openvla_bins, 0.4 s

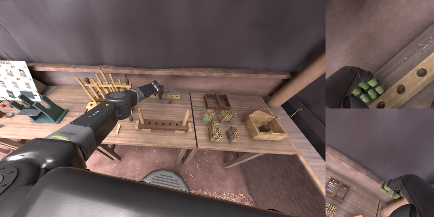R 460 -191 192, 0 61 79, 17 -78 60, 96, tips 15 -12 123, 21 106 124, 4 106 125, -13 107 122, -28 104 102. L -16 -105 904, 1 56 83, -14 82 -56, 49, tips 15 -15 124, 21 -78 125, 4 -79 125, -13 -79 122, -28 -81 109. Base. Head 10 52. Camera 666, 0 -61 -79

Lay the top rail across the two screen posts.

128 128 128 128 128 128 255 128 128 128 128 128 128 128 128 128 128 128 128 128 128 128 128 128 128 128 128 128 69 128 126 128 128 132 128 128 133 128 128 133 128 128 133 128 128 128 128 128 128
